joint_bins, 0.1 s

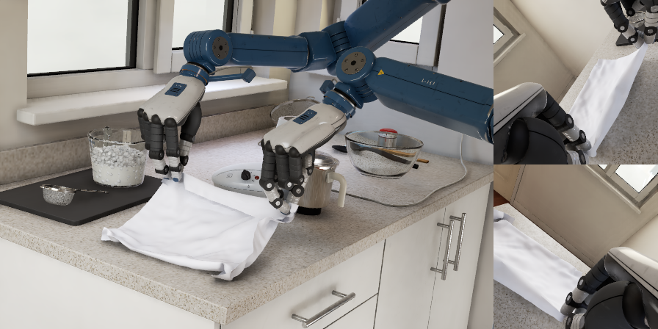R joints -38 46 38 109 66 -56 -16, 452 -690 114, 1 0 -100, 100 5 1, 0, tips 21 56 178, 34 72 178, 9 72 179, -15 61 80, -31 59 72. L joints 51 -14 -93 88 17 -83 71, 455 -414 113, 0 0 -100, -86 51 0, 0, tips 21 -55 178, 34 -71 178, 9 -73 179, -14 -61 79, -31 -60 72. Torso joints 620. Camera 1674 309 532, -81 -54 -24, -57 82 8

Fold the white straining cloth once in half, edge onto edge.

124 123 129 128 128 131 123 0 128 128 128 128 128 128 128 128 128 128 128 128 128 128 128 118 129 129 129 119 128 124 0 128 128 128 128 128 128 128 128 128 128 128 128 128 128 128 128
